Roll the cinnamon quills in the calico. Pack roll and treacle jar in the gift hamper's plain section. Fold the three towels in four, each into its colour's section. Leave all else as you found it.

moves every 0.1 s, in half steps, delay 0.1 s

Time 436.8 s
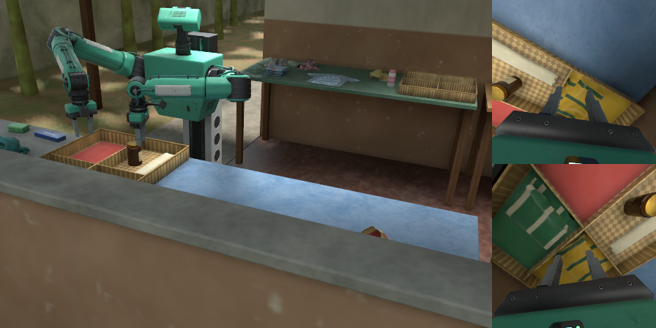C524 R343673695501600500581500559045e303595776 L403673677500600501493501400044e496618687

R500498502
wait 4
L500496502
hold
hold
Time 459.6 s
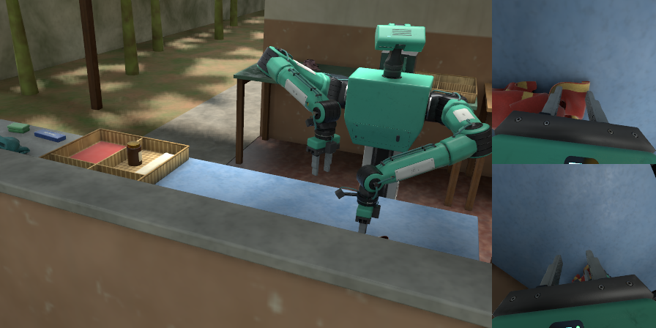C524 R568673618500600500581500559045e529596700 L603718591500600500531500595045e690635610

hold
hold
hold
hold
L505504503500506500503
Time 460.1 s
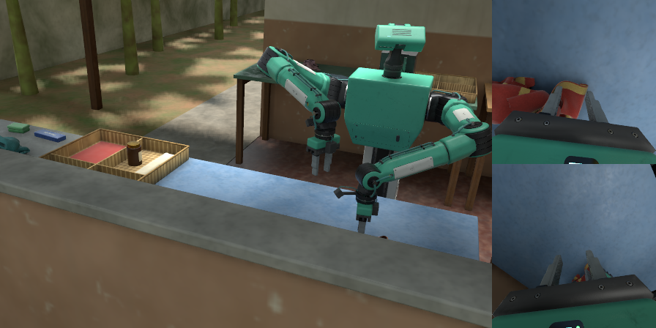C524 R568673618500600500581500559045e529596700 L602718592500600500525500597045e690635610

L507510503502512500496
L507514503502514500500
L507514503502512500500
L505512503
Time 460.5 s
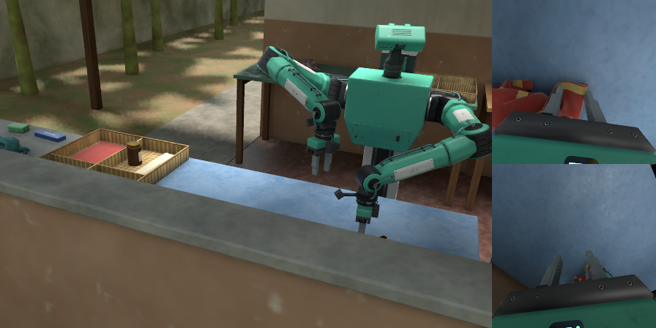C524 R568673618500600500581500559045e529596700 L603720592500600501533499594041e691637610

L502508502500502502500
L500508500
L502508500
L502508502e492502502
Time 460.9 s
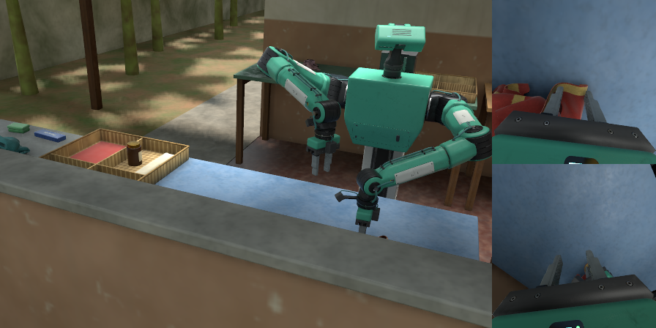C524 R568673618500600500581500559045e529596700 L604723592500600502535498594041e691639609

L502506502
L500502502
hold
hold
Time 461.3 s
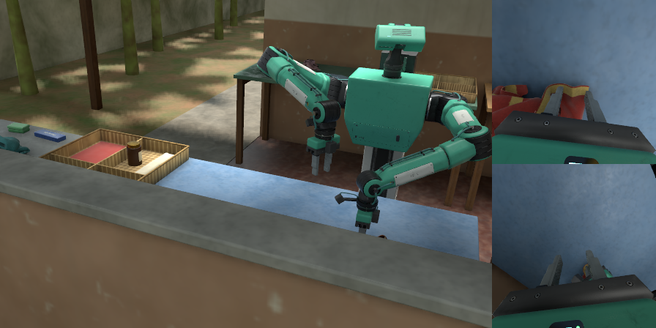C524 R568673618500600500581500559045e529596700 L604724592500600502535499594041e690638610

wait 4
L500502502
L500504502
hold
L502506502
hold
L500506502500500500495
hold
L502506500502500500495
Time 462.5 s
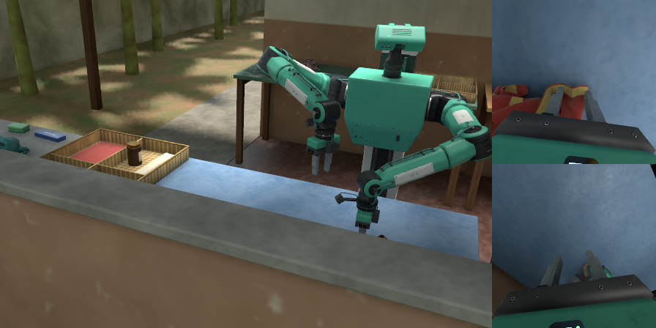C524 R568673618500600500581500559045e529596700 L604724592500600501535499594036e690638610

L500506498
L500506498500500498496
hold
L502504500500500500495
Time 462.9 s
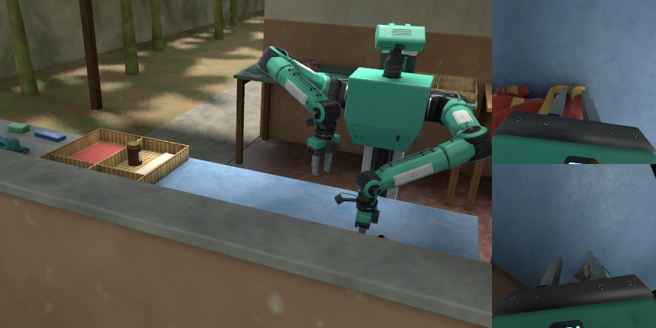C524 R568673618500600500581500559045e529596700 L603724592500600501535498594027e689639610

L502506498
L502506498502500500496
L502506498
L502506498502500500495
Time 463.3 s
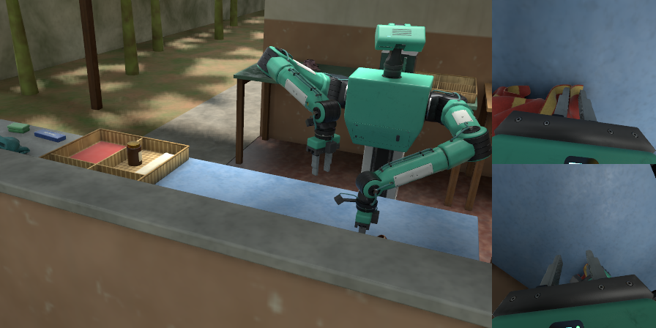C524 R568673618500600500581500559045e529596700 L603724591500600502535498594018e689639610

hold
L502506498500500500496
hold
L500506498502500498497
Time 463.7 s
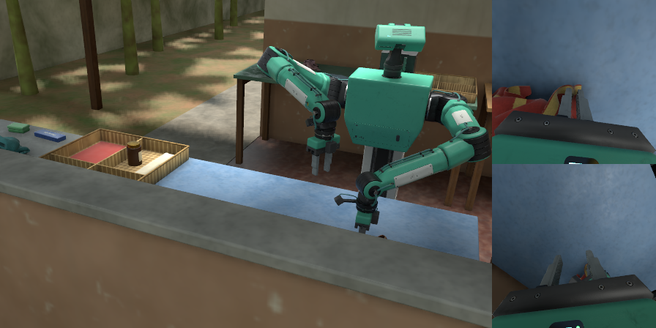C524 R568673618500600500581500559045e529596700 L603724590500600503535497594009e689639610

hold
L500506500504500499497
L500506498504502499500
hold
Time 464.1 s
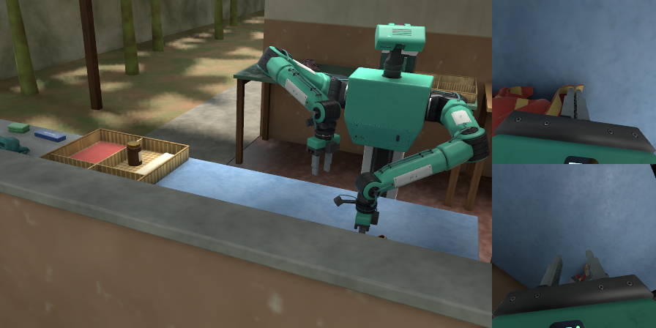C524 R568673618500600500581500559045e529596700 L603724590501600505535495594002e688640610

hold
L502504500500500500500
L502504500500500500504
L502506500
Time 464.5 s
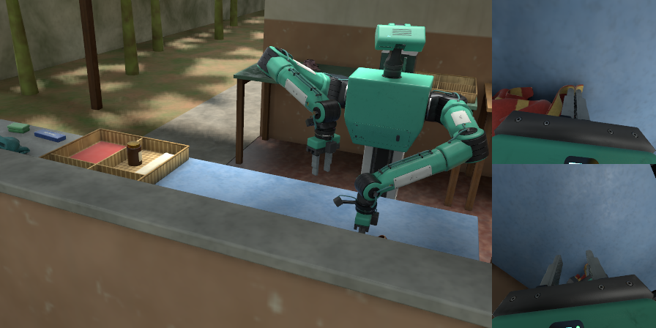C524 R568673618500600500581500559045e529596700 L603724590502600506535494593002e687641610

L502506502
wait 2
R494498493500486500500 L504492507498500500500
R489498486500474500500 L505478513496500501500
R487498486500470500500 L507468513494502501500
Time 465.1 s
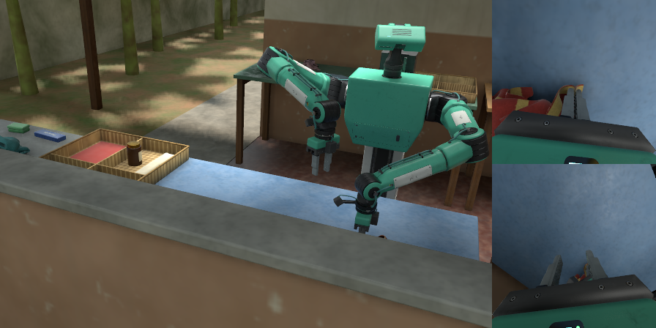C524 R567673616500600500576499565045e529598699 L603723590501600505535495593002e689639610

R488498490500470500500 L507464515
R487500488498468502500e502512489 L507462515496502501500
R486500485498468502500e505512487 L507466515495502503500
R495500478500468500500e510518479 L507474525
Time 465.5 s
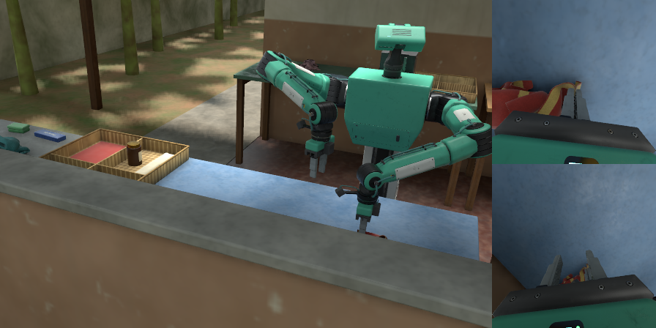C524 R564673613500600500559500581045e528600698 L604716593501600501537499593002e693633609

R502502471500466500500e514522472 L506480536500502500500
R503504469500464500500e516522468 L508482539500504498500
R503504469500466500500e516520470 L508484539500504500500
R504504471498466500500e518522471 L509484541
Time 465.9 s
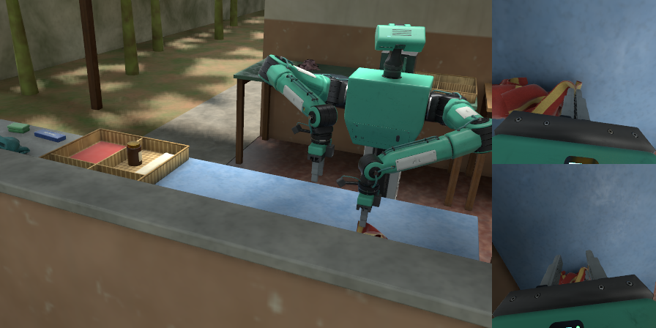C524 R564674607500600501536499593045e531604692 L606711600500600500539500592002e695630609

R504504471498464500500e520522471 L509486541500502500500
R504502471500466500500 L509484541500504500500
R503502469500466500500 L509484541500504500500
R503504469498464500500 L508486539500504500500e500486502
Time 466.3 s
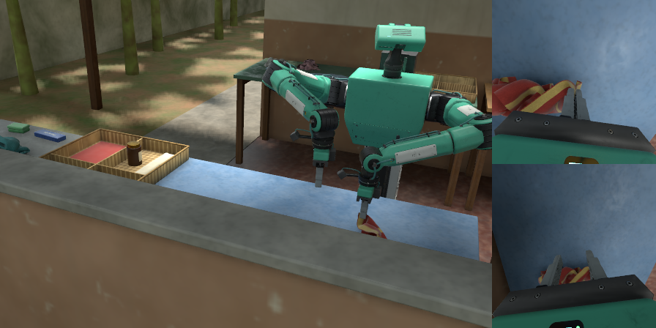C524 R564675599500600501510499600045e535608687 L607708609500600500541500591002e697627609

R504504471498466500500 L506484538
R502502471498466500500 L507482540502504500500
R504502471500464500500 L509482541
R503502469500466500500 L509484541500504500500
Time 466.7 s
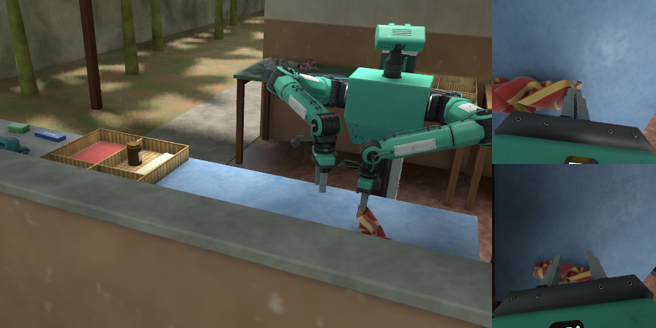C524 R565676592500600500482500598045e540613681 L609705617500600500543500590002e698624610

R506502472498468500500e533516472 L508486539
R502500483498480502500e523508483 L505490523
L502494510
hold
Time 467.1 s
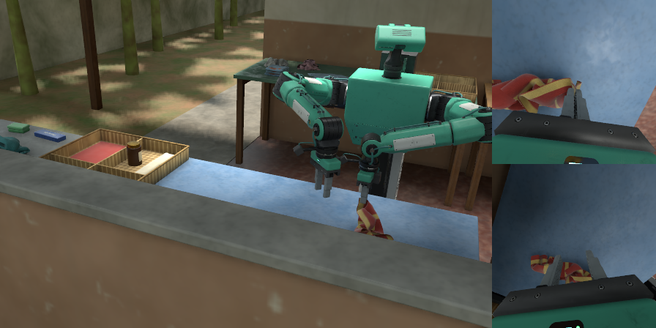C524 R565676587500600500464500593045e544614678 L610703623500600500544500590002e699622610

hold
hold
hold
hold
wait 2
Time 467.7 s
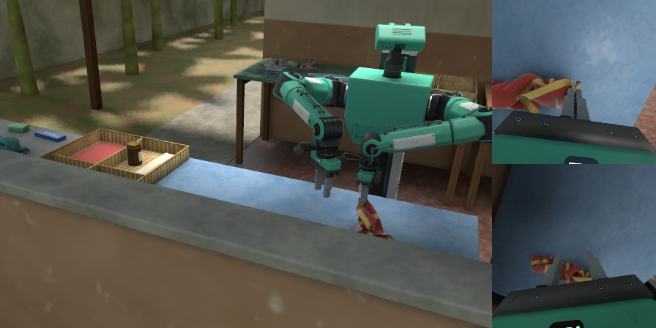C524 R565676587499600500464500593045e543614678 L610703623500600500544500590002e699622610

B500504500
B500514501
B500528501
B500541502
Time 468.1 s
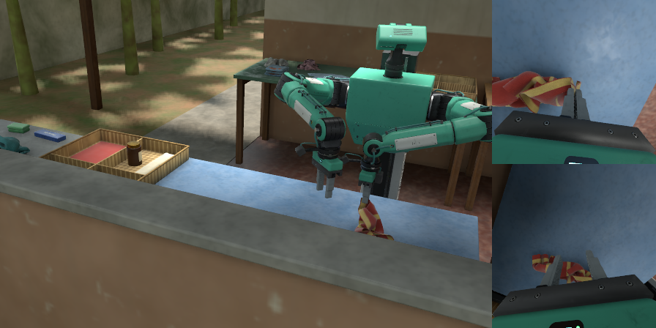C524 R570676585500600500464500593045e549614675 L615703621500600500544500590002e705622608

B499551502
R506498501500500500500 B499557502
B499558503
B500554503
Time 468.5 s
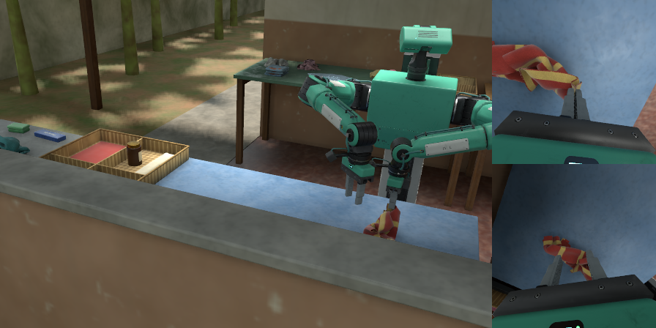C524 R595676574500600500464500593045e571614665 L639703611500600500543500590002e728622598

B500547502
B500537502
R495498505 B499524501
hold
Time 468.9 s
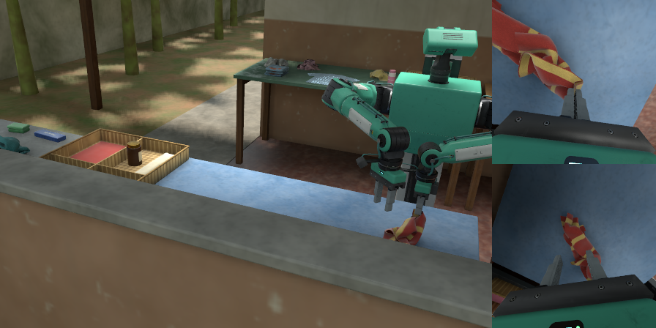C524 R611676567499600500463499593045e587614658 L655703604499600501543500590002e743622592

hold
hold
hold
hold
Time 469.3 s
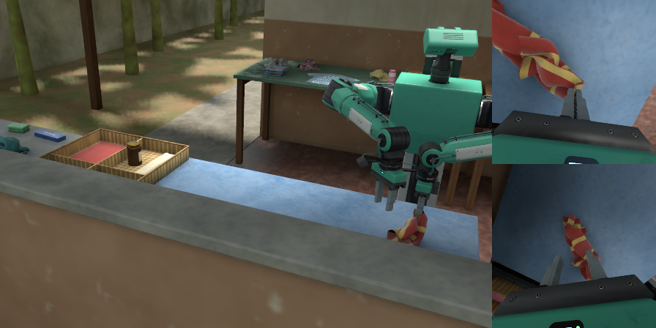C524 R610676567500600500463500593045e587614658 L654703605500600500543500590002e743622592

hold
hold
hold
R511504502500484500503 L500498502496500501500
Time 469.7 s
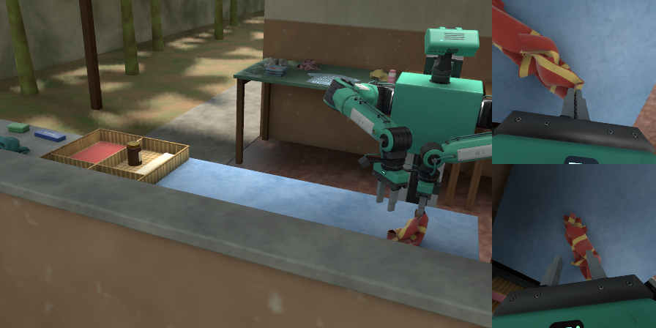C524 R610676567500600500463500593045e587614658 L655703604500600500543500590002e744622592

R524510499500468500500 L500500502493502504500
R528514498500462500497 L500500502493502504500
R528516498500462500494 L502500502493502504500
R527516500500462500500e515512486 L500500502491502504500
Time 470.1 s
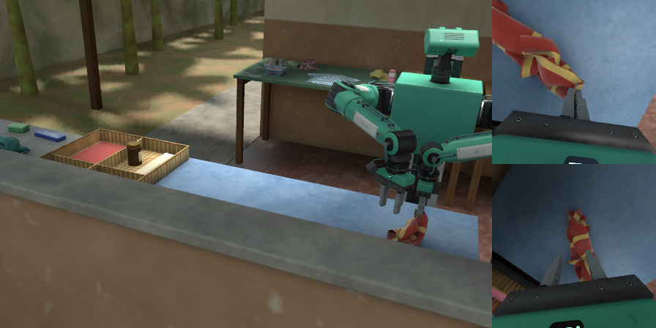C524 R616679566500600500440500580042e589617656 L655703604497600495544506590002e744621592

R525516501500462500500e514512489 L500500502490502502500
R525514501498462500500e514516489 L502500502492502502500
R525516501498462500500e514518489 L502500502493502504500
R524514499500462500500e515516486 L500498502493502504500
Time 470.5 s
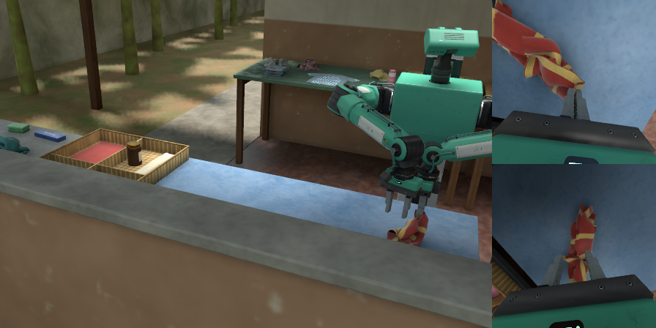C524 R621684566500600500420500559042e591619655 L655704605495599489545512588002e745620593

R526514498500462500503e517516486 L498498502493502504500e498506498
R526516498500462500500e517518486 L496502509493504504500e510572488
R527516500500464500494e516520488 L500502502491502504500e525634482
R528520504500464500500e510518492 L505502495490500502500e522626489
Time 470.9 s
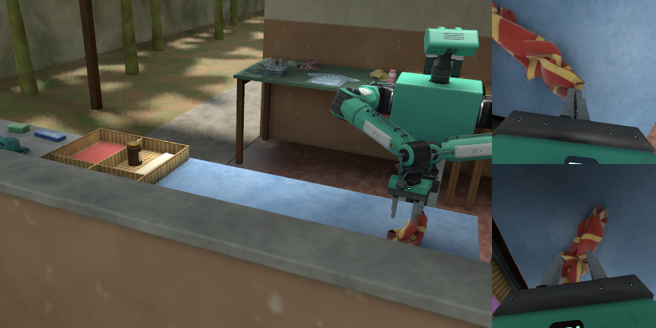C524 R627687565500600500406500534039e594622652 L654704605492598483547518587002e747634590

R529526510500464500500e507518492 L504504499490500502500e512590497
R528526514500464498500e505518493 L501502504489500504500e504562501
R526528515500464498500 L499502504489500504500e505552503
R527530513500466500500 L500502502491502504500e503544503
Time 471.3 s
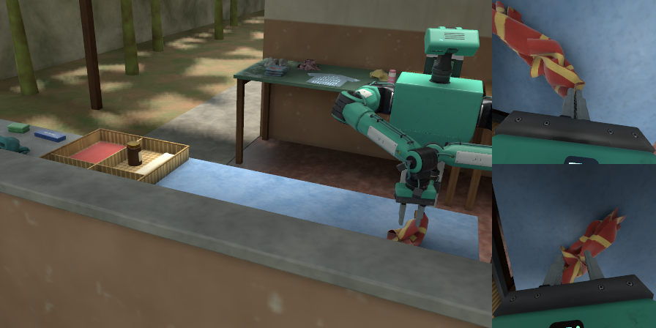C524 R633694567500600500400500507039e594625652 L655705605489597476546526585002e749649590

R527530511500466500503 L500502502490502502500e501538504
R528530514500464500500 L500502502488502503500e501534504
R528528514498464500494 L501500504489502504500e503528503
R528528514498466500500 L501500504491502504500e503528503
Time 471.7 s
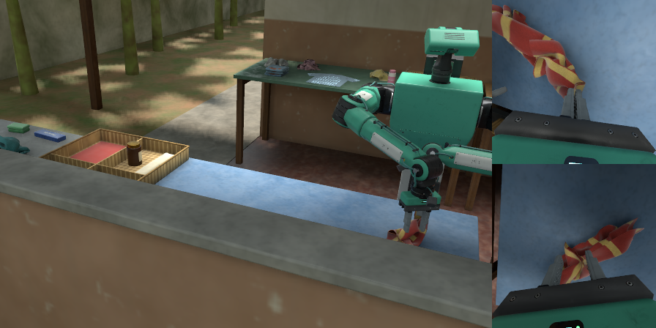C524 R639701570500600500402500480039e595628651 L655705605487594469547533582002e750656591

R525524513500468500500 L500498502491502504500e501524504
R514514509500480500500 Le501514504
R505506505
hold
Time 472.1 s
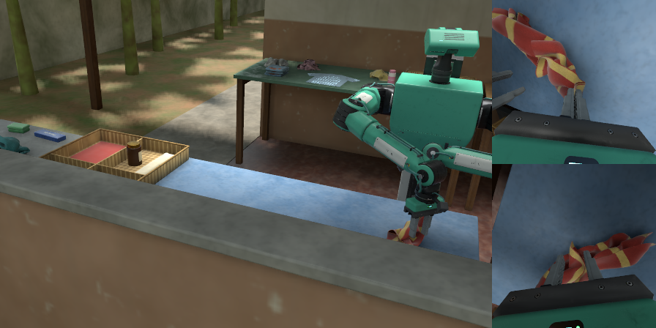C524 R643704571500600500406500465036e595630650 L655705605485593466547537580002e750659592

hold
hold
hold
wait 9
R499506504504504489500
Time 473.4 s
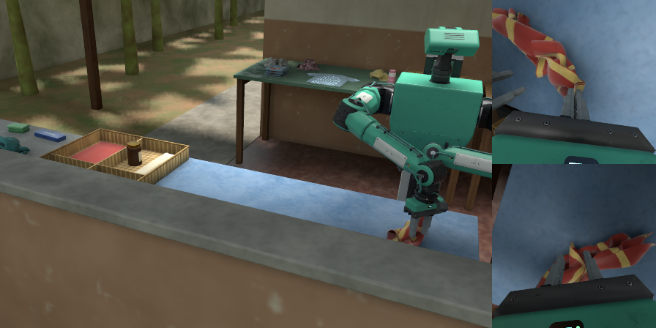C524 R643704571500600500406500465036e595630650 L655705605485593466547537580002e750660592

R498514509505512476503
R494518511506514472500
R494516511507514474495
R494516510507514474500
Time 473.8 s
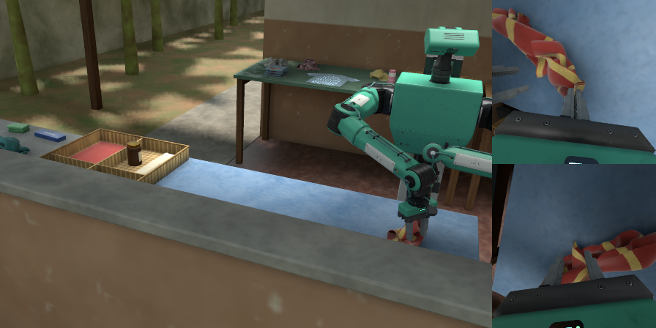C524 R642708573518598504405519475035e589637653 L655705605485593466547537580002e750660592

R496516509506514472500
R494516510506516472500
R496516509507514476500
R502516508504504483500
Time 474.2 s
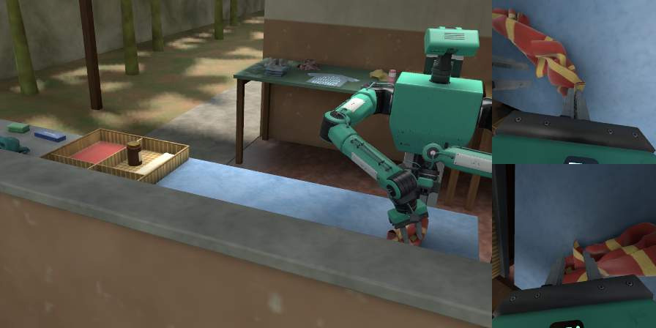C524 R640712574538592505409538486035e583646656 L655705605485593466547537580002e750660592

R510516506500496492500
R509516504500494498500e512510491
R509516504502494498500
R509514504502492498500e515524493
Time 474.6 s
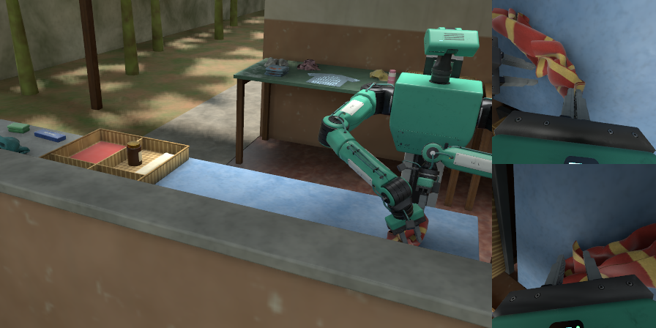C524 R642716575542590508411543484035e584649656 L655706605485593466547537580002e750660592

R511516506500492498500e514540497
R511516506500492498500e516564501
R507516505e519580504
R501512504500498500500e515558503
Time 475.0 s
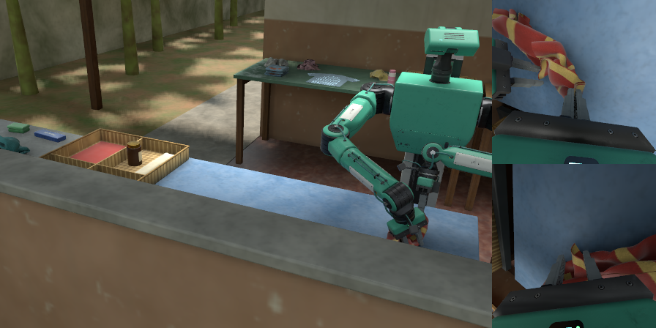C524 R644720576543590510413544479035e587661657 L655705605485593466547537580002e750660592

hold
L500498502
R500498502
hold
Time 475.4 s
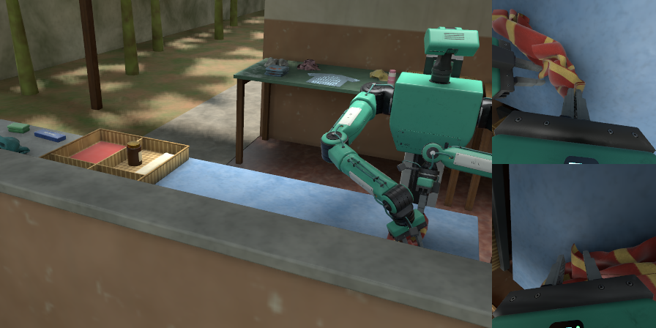C524 R644720575543590510413544479035e587664657 L655705605485593466547537580002e750660592

hold
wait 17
R496490501497500507503
R492482500497498513508
R489478498496498517500
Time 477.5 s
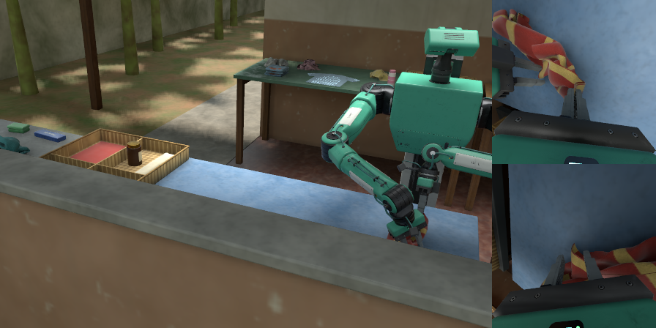C524 R643719575540591509411541478043e587661657 L655706605485593466547537580002e750660592

R489480498496498517503
R487480499496498517500
R490480500495500515500
R494486501498500509500
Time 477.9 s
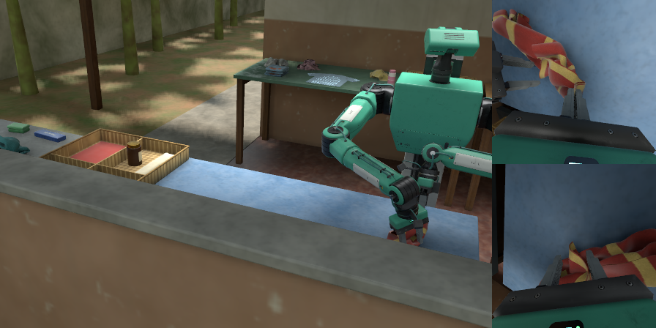C524 R641715575527596507407528476046e586656656 L655706605485593466547537580002e750660592

hold
hold
R500498502
hold
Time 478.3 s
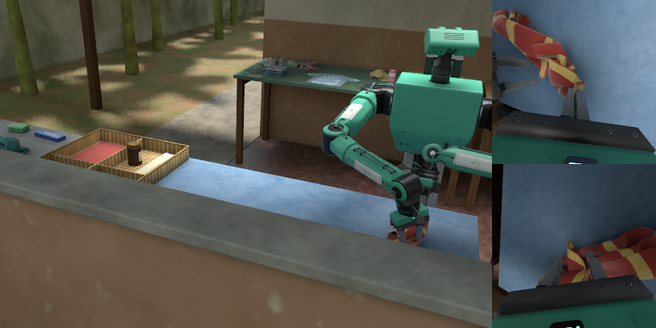C524 R640714574525597507407526476046e587656656 L655706605485593466547537580002e750660592

R504502501499500504496
R511508502497500513500
R516512501496500517496
R518512498494500518500
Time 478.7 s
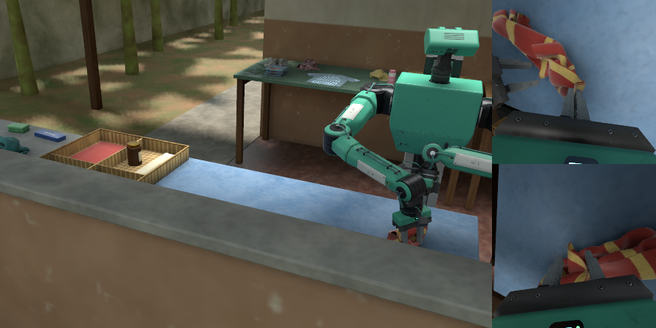C524 R642716574518598505405518475037e589655654 L655706605485593466547537580002e750660592

R514514499495500515500
R506512501
R502514502
R500516502
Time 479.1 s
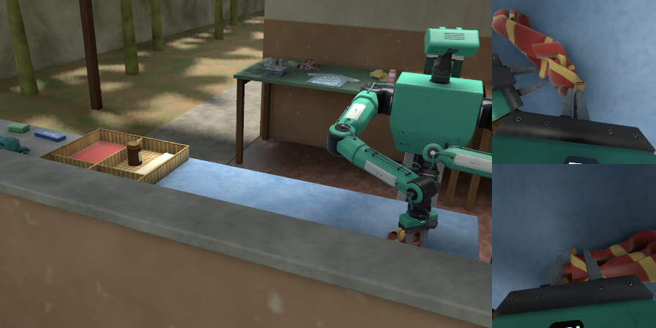C524 R644719574511599503404511475037e591655653 L655706605485593466547537580002e750660592

R503516503
R503514503
R503510503
hold
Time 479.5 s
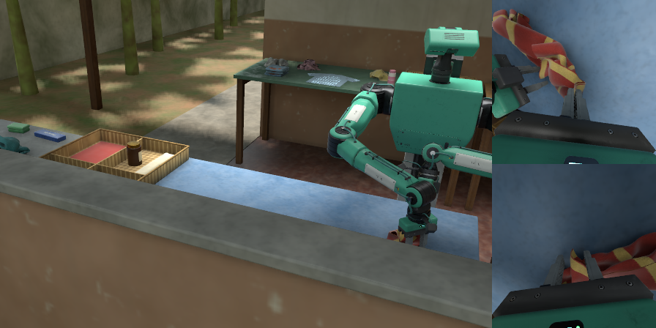C524 R645723574511599503404511475037e592657653 L655706605485593466547537580002e750660592

hold
hold
R498498500500500498496
hold
R498500502502500498496
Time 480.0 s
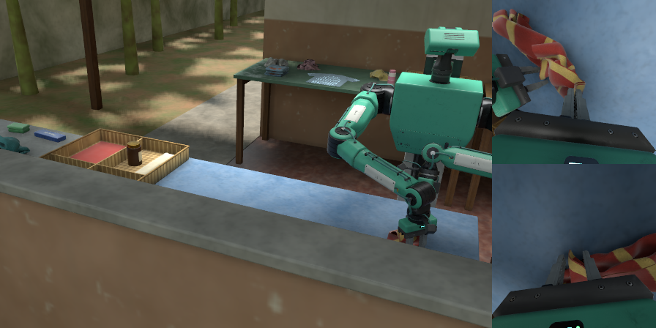C524 R644723574512599503404512475033e592657653 L655706605485593466547537580002e750660592

R498498502502500498500
R498498500499500496496
hold
R498498502502500498496
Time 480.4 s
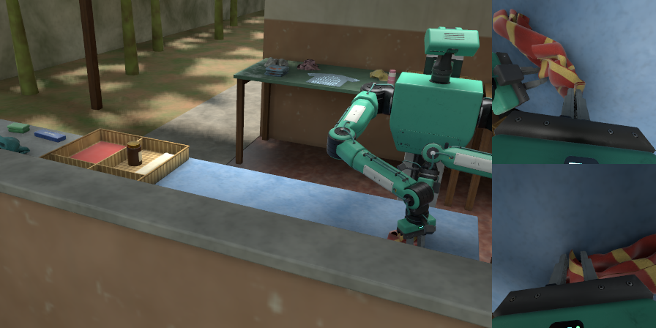C524 R644723574514599503404514475025e591658653 L655706605485593466547537580002e750660592

R498498502502500498500
R498500502502500498497
R498500502499500496494
R498498502499500496500
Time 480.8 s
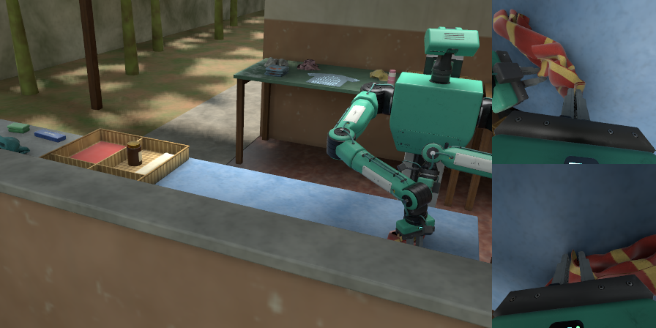C524 R644723574516599504405517475015e591659654 L655706605485593466547537580002e750660592

R498498502502500498495
R500500502502500498500
R498500502500500498497
R496498501500500498500
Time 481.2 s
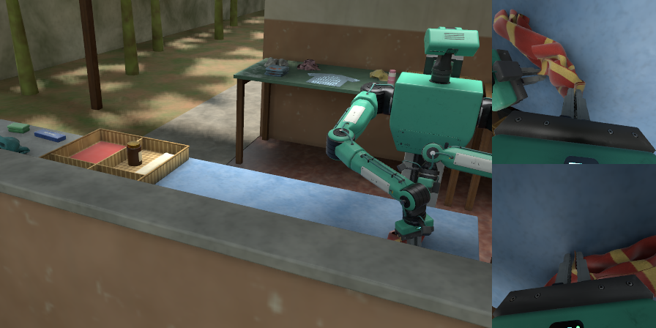C524 R643723574518598505405519475005e591659654 L655706605485593466547537580002e750660592

R498498500501500496497
hold
R498500502
R498498502500500498500
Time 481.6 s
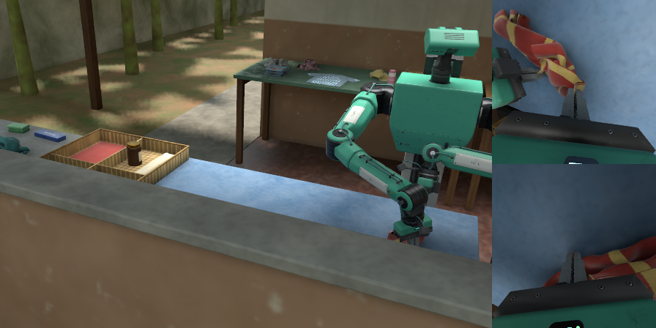C524 R643723573520598505405521475003e590660654 L655706605485593466547537580002e750660592

R498498502501500496500
R498500502502500498504
hold
R500498502
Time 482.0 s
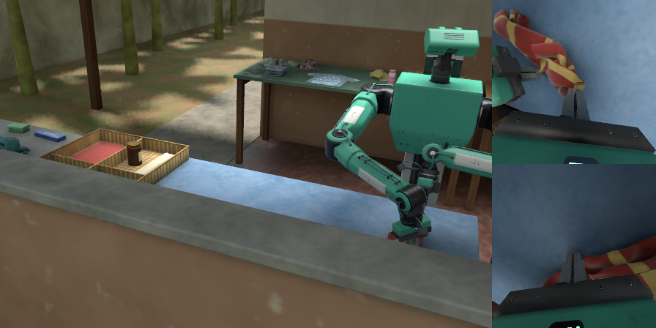C524 R643724573522597506406522475003e590660654 L655706605485593466547537580002e750660592

hold
hold
R491480498499514504500e498482498 L502496502503502497500
R484462493498526509500e493468497 L505492503507506494500
R480452494498530511500 L505490503509506494500
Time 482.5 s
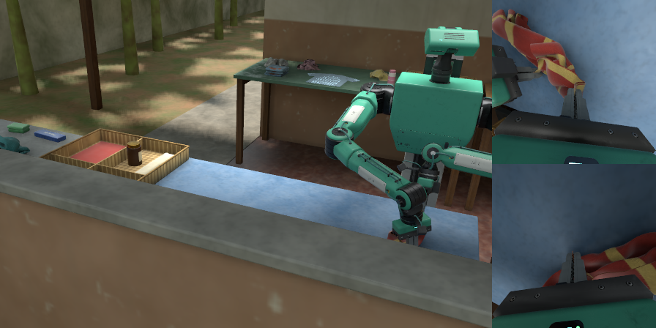C524 R641720572519598503403519484003e589656654 L656705605486594469549534580002e751659592

R480454494500530510500 L507492503509506494500
R480454492500530510500 L507492503509506494500
R480456492500530510500 L505492503509506494500
R480456492500530510500 L505492503509508494500
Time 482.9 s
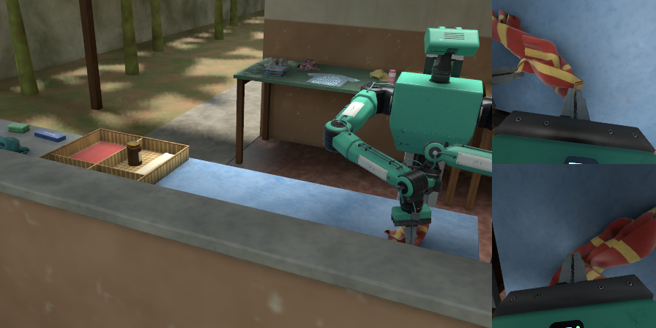C524 R636710570512599500401512507003e588650654 L657704605489597476554526580002e751658591

R480456494500530510500 L505490505509508492500
R482460500500530508500 L510480506509508494500
R481462506501530506500 L510472506509510494500
R482462510501530504500e493476504 L511468506507512494500e500494500
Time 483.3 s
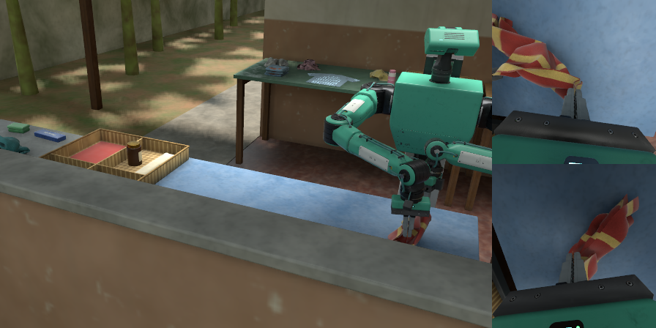C524 R632702570505600498405506530003e586645654 L658700606492598483560518578002e752656591

R484464510500530502500e493476504 L510468506507512494500e503482497
R484464510502530502500 L511468506507512496500
R484464510503530503500 L510464506507512496500
R484462510503530503500 L510466508509514494500
